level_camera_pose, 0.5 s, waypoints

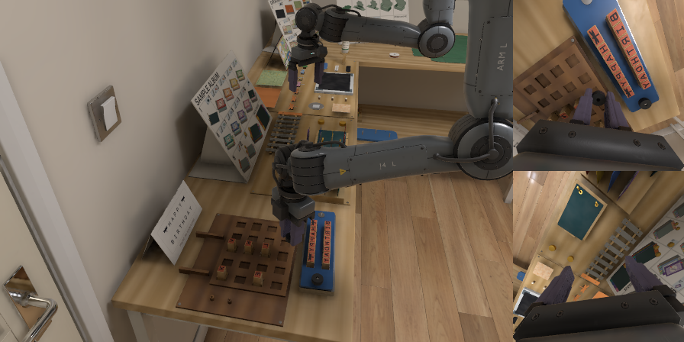R 150 526 1220, 0 100 0, -84 0 -55, 94. L 69 665 668, 0 100 -1, 59 0 -81, 25. Base. Camera 735, -1 58 81, 100 2 0
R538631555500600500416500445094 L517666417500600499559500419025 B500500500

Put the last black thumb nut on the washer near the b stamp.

L533667438500600500522500403000
